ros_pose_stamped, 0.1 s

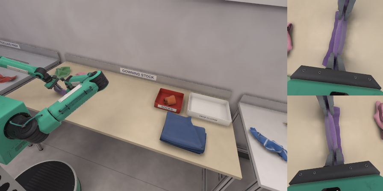R 600 -37 58, 32 35 -88, 94 -3 33, 9. L 606 101 58, 30 -36 -88, -94 3 -34, 9. Base. Camera -236 -860 901, 76 18 -62, 29 -96 7
right_pose: {position: {x: 0.5997, y: -0.0373, z: 0.0578}, orientation: {x: -0.675, y: -0.696, z: -0.244, w: 0.006}}
right_gripper: {position: 0.0086}
left_pose: {position: {x: 0.6063, y: 0.1009, z: 0.0580}, orientation: {x: 0.653, y: -0.717, z: 0.243, w: 0.010}}
left_gripper: {position: 0.0090}
base: {forward: 0.0000, left: 0.0000, turn_left: 0.000}

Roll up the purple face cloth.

right_pose: {position: {x: 0.5842, y: -0.0373, z: 0.0525}, orientation: {x: -0.657, y: -0.696, z: -0.287, w: -0.043}}
right_gripper: {position: 0.0065}
left_pose: {position: {x: 0.5910, y: 0.1023, z: 0.0526}, orientation: {x: 0.638, y: -0.713, z: 0.289, w: -0.037}}
left_gripper: {position: 0.0065}
base: {forward: 0.0000, left: 0.0001, turn_left: 0.000}
